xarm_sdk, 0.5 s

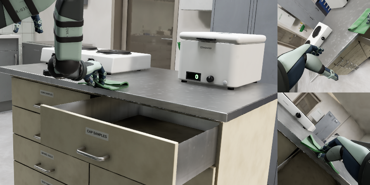R 540 -219 180, 63 14 -76, 77 2 64, 1, tips 13 29 105, 18 44 106, 3 43 106, -11 43 102. L 460 33 337, 0 0 -100, -100 0 0, 81, tips 13 10 103, 18 -89 104, 3 -89 105, -11 -90 102. Camera -292 -1030 388, 78 59 -20, 61 -79 5
right.set_servo_cartesian([540.1, -219.4, 180.3, 140.0, -5.4, 96.1])
right.set_gripper_position(16)
right.move_thumb(12.8, 29.4, 105.4)
right.move_index(17.8, 43.6, 105.9)
right.move_middle(3.3, 43.4, 106.0)
right.move_ring(-10.5, 42.6, 102.4)
left.set_servo_cartesian([460.0, 33.4, 337.5, 179.9, 0.2, -90.0])
left.set_gripper_position(850)
left.move_thumb(12.6, 10.3, 103.3)
left.move_index(17.8, -89.0, 104.3)
left.move_middle(3.4, -89.5, 105.3)
left.move_ring(-10.6, -90.1, 102.1)

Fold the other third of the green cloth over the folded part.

right.set_servo_cartesian([557.4, -223.3, 200.4, 163.2, -2.8, 91.6])
right.set_gripper_position(1)
right.move_thumb(18.7, 71.2, 81.0)
right.move_index(14.1, 18.7, 92.3)
right.move_middle(5.1, 28.4, 98.4)
right.move_ring(-10.5, 37.6, 102.4)
left.set_servo_cartesian([459.8, 34.5, 337.8, 179.9, 0.2, -90.0])
